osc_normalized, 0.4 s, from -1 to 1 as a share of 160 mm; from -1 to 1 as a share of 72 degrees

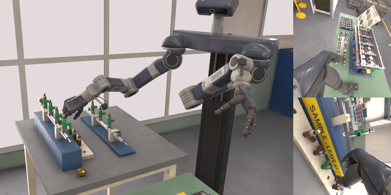R 549 -490 101, -10 -55 -83, 98 -18 0, 26, tips 15 18 125, 15 75 125, 6 43 74, -10 40 66, -21 39 60. L 475 267 273, 66 -31 -68, -6 -93 36, 96, tips 15 12 123, 21 -106 124, 4 -106 125, -13 -107 122, -28 -104 102. Base. Camera 1414 557 647, -78 -54 -31, -58 81 4

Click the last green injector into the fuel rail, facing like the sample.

[-0.003, 0.006, -0.199, 0.007, -0.002, 0.000, 0.91, -0.009, 0.100, 0.001, -0.002, -0.100, 0.001, 0.000, 0.000, 0.000, 0.000, 0.000, 0.000, 0.000, 0.000, 0.000, 0.002, 0.000, -0.001, 0.000, 0.000, 0.000, -1.00, 0.000, 0.000, 0.000, 0.000, 0.000, 0.000, 0.000, 0.000, 0.000, 0.000, 0.000, 0.000, 0.000, 0.000, 0.000, 0.000, 0.000, 0.000]
